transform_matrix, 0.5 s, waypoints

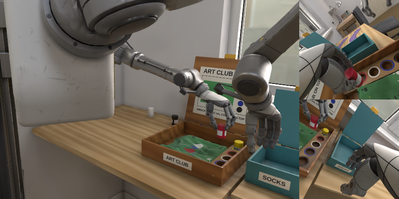R 542 -70 177, 0 0 -100, 95 30 0, 49, tips 13 18 134, 25 84 135, 7 83 135, -11 84 131. L 637 194 131, 13 -20 -97, -53 81 -24, 28, tips 15 -29 134, 26 -72 135, 6 -73 135, -11 -67 132. Base. Camera -4 -558 471, 39 89 -25, 92 -40 2
right matrix: -0.301 0.954 0.001 0.542 0.953 0.301 -0.004 -0.070 -0.004 -0.001 -1.000 0.177; gripper: 0.049; thumb: 0.013 0.018 0.134; index: 0.025 0.084 0.135; middle: 0.007 0.083 0.135; ring: -0.011 0.084 0.131
left matrix: -0.838 -0.530 0.133 0.637 -0.546 0.813 -0.201 0.194 -0.002 -0.241 -0.971 0.131; gripper: 0.028; thumb: 0.015 -0.029 0.134; index: 0.026 -0.072 0.135; middle: 0.006 -0.073 0.135; ring: -0.011 -0.067 0.132
base: 0.000 0.000 0.000

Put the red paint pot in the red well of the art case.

right matrix: -0.300 0.954 -0.003 0.542 0.954 0.300 -0.002 -0.071 -0.001 -0.003 -1.000 0.177
left matrix: -0.896 -0.432 0.105 0.668 -0.444 0.869 -0.218 0.150 0.003 -0.242 -0.970 0.088; gripper: 0.013; thumb: 0.013 -0.041 0.131; index: 0.025 -0.067 0.133; middle: 0.006 -0.068 0.134
